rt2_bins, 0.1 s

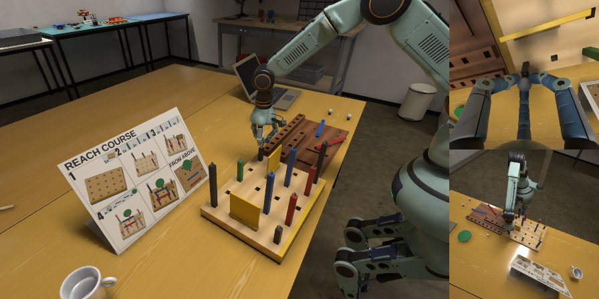R 512 121 855, -3 -6 -100, 73 68 -6, 18, tips 0 -17 145, 15 9 145, -15 9 145. Base. Camera 182 848 1373, 47 -67 -58, -82 -57 -1

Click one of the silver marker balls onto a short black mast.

0 128 128 126 128 128 128 249 128 128 128 128 128 128 128 128 128 128 128 128
